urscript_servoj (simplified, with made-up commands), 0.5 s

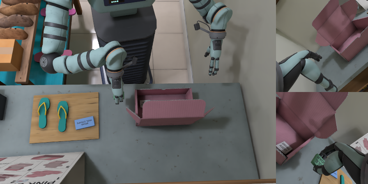R joints 56 34 -42 119 84 -143 129, 474 -99 120, 1 0 -100, 99 -17 1, 27, tips 13 18 104, 18 57 105, 4 58 105. L joints 16 40 13 139 81 -118 60, 421 300 160, 20 -2 -98, -97 14 -20, 81, tips 13 11 103, 18 -89 104, 4 -90 105. Torso joints 263. Base. Camera 771 -115 981, -32 10 -94, 20 98 4
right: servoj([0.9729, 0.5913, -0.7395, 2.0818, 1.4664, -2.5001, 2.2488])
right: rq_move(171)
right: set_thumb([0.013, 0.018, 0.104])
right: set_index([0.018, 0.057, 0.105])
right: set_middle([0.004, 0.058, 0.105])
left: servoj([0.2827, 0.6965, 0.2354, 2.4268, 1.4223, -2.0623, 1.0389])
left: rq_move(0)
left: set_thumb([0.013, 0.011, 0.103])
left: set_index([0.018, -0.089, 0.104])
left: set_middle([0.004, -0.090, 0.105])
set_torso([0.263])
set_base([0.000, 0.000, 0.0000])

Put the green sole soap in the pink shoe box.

right: servoj([1.1285, 0.3020, -0.8651, 1.7392, 1.2863, -2.3908, 2.2209])
right: rq_move(217)
right: set_thumb([0.015, 0.038, 0.099])
right: set_index([0.017, 0.043, 0.101])
right: set_middle([0.004, 0.051, 0.103])
left: servoj([0.2828, 0.6972, 0.2361, 2.4284, 1.4239, -2.0627, 1.0401])
left: set_index([0.018, -0.090, 0.104])
